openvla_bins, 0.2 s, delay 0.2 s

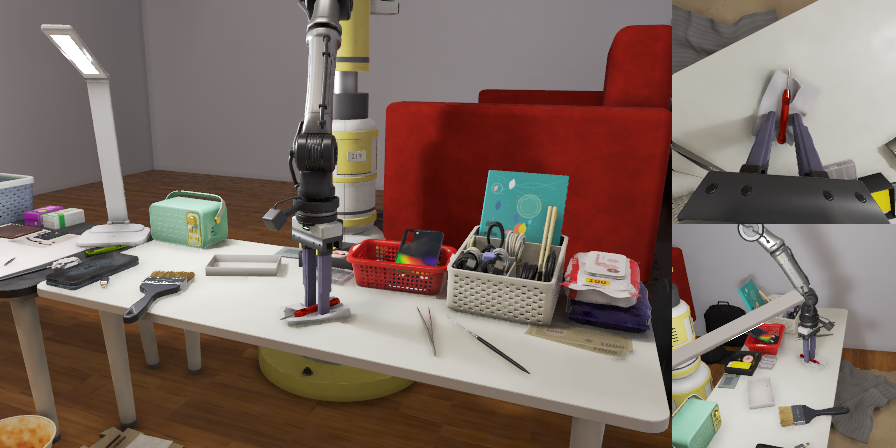R -30 126 910, -1 97 26, -62 -21 76, 24. Camera 372, 0 -97 -26

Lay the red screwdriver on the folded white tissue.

128 111 123 128 128 128 77
